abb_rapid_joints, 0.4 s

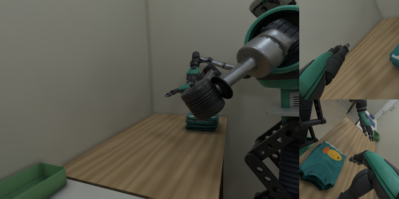R joints 67 39 -40 70 97 -107 -77, 515 -231 1047, 0 0 -100, -28 96 0, 96, tips 15 -12 123, 21 102 126, 4 107 125, -13 107 122, -28 104 102. L joints 45 46 -62 137 10 -89 70, 427 86 983, 26 0 -97, -97 3 -26, 30, tips 55 -104 74, 27 -144 97, 5 -153 102, -17 -145 97, -40 -121 88. Torso joints 308. Base. Camera -32 906 1160, 63 -76 -15, -77 -63 -6
T_ROB_R: MoveAbsJ [66.7,39.0,-40.1,70.5,96.7,-106.5,-77.3], vmax, fine, tool0;
T_ROB_R: g_MoveTo 96.0;
T_ROB_R: Set_thumb [14.7,-11.9,122.9];
T_ROB_R: Set_index [20.8,101.6,125.5];
T_ROB_R: Set_middle [3.6,106.6,125.0];
T_ROB_R: Set_ring [-12.7,107.1,121.9];
T_ROB_R: Set_little [-27.9,104.1,102.4];
T_ROB_L: MoveAbsJ [45.5,46.3,-62.5,136.5,10.3,-89.0,69.7], vmax, fine, tool0;
T_ROB_L: g_MoveTo 29.5;
T_ROB_L: Set_thumb [55.1,-103.8,74.2];
T_ROB_L: Set_index [26.7,-143.5,96.8];
T_ROB_L: Set_middle [4.5,-153.2,101.6];
T_ROB_L: Set_ring [-17.3,-144.7,97.2];
T_ROB_L: Set_little [-39.6,-120.5,88.3];
Set_torso [307.9];
Set_base [0.0,0.0,0.0];

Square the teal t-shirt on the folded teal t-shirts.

Stop;
